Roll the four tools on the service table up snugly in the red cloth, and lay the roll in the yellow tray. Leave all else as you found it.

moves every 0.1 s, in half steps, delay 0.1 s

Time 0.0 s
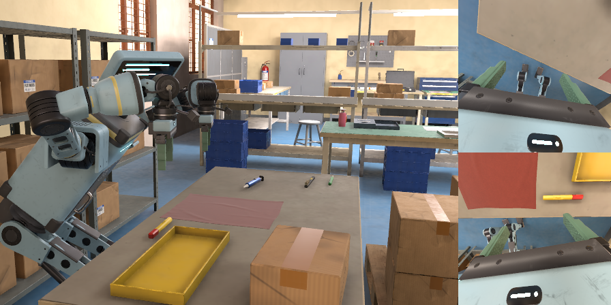C510 R455568575500600499496499400110e383530552 L477579703500600500496500400110e453539775

hold
R500502500 L500502500
Re499494498 Le500496500
Re497486497 L500502500e498490501
Re499482496 Le497484503
Re498480494 Le497482503
Re498476494 Le497480503
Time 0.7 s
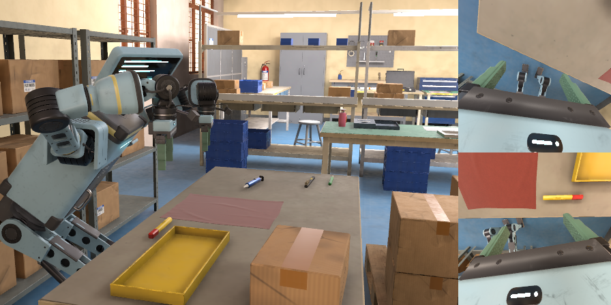C510 R455568575500600499496499400110e383527551 L477580703500600500496500400110e453536776

Re498474494 Le497480503
Re499474496 Le497480503
Re499476496 Le498482501
R498500501e499480496 L500500500e498484501
Re497486497 L500498500e498486501
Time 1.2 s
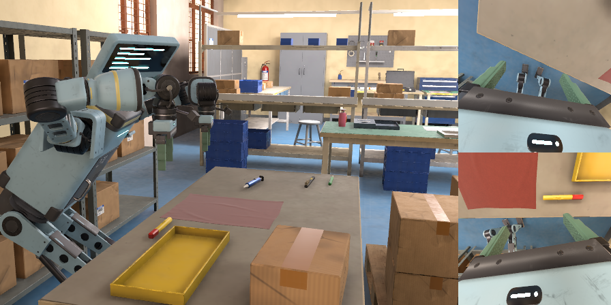C510 R455568575500600499496499400110e382520550 L477580703500600500496500400110e452530776

R500498500 Le498492501
hold
hold
hold
B502502497
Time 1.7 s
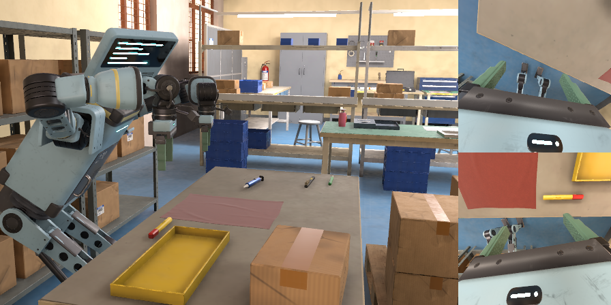C510 R455568575500600499496499400110e382519550 L477580703500600500496500400110e452529776

B508506491
R501500502 L501500502 B515512482
B523518472
B530523464
B536527457
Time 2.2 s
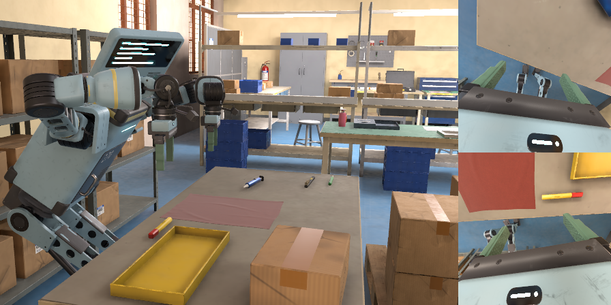C510 R455568574500600499490500401110e381519553 L485579700500600500490500401110e462529775

B541530452
B544532449
B545533447
B545533447
B543532448
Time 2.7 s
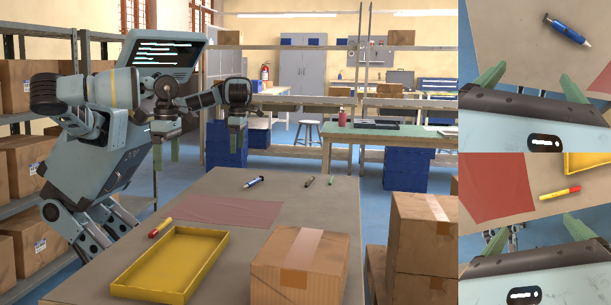C510 R456568573500600499472500404110e380519564 L509579691500600500471500404110e499529769

B540530452
B536527457
B531523464
B524518471
B516513480
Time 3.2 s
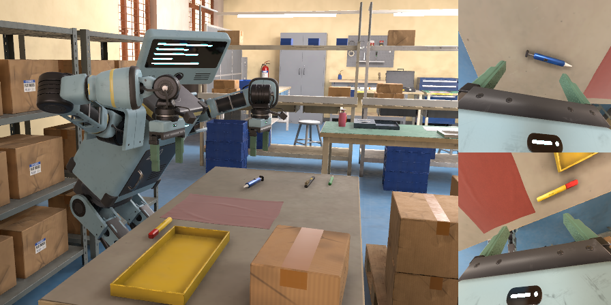C510 R457568570500600499456499410110e380519577 L530580678500600500455500410110e537529755

B508507489
hold
hold
hold
hold
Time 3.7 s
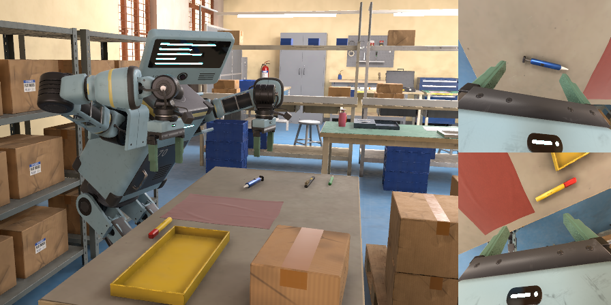C510 R456568570500600499454499411110e380519578 L531579676500600500454500411110e540529753

hold
R467494502500492500500 L527508503500516500495
R433490502500484500496 L551514507500530500491
R425490502500482500500 L559516507500534500500
R430490502500482500500 L555516505500532500495
